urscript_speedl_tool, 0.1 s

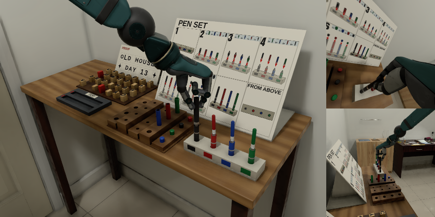R 60 321 592, 6 100 1, 99 -6 15, 1, tips 15 36 124, 16 58 125, 6 45 63. Camera 1257, -3 48 87, 100 7 0

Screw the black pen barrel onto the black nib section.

speedl(in_tool([0.000, 0.002, -0.020, 0.00, 0.00, 0.00]), a=5)
rq_move(255)
set_thumb([0.000, 0.000, 0.000])
set_index([0.000, 0.000, 0.000])
set_middle([0.000, 0.000, 0.000])
